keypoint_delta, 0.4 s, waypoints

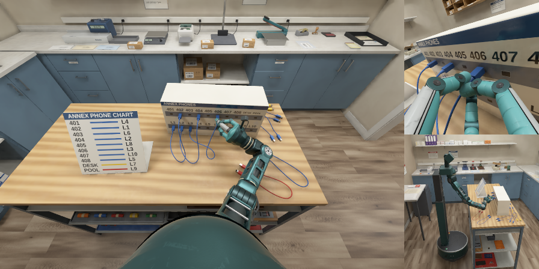R 81 532 532, -60 5 80, 58 72 38, 5, tips 0 -10 153, -10 -6 134, -9 5 152. Base. Head 0 50. Camera 688, 0 76 65, 100 0 0

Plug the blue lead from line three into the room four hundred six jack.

R499501510504503502499497498t500510496i500501501m513493493 B500500500 E502500
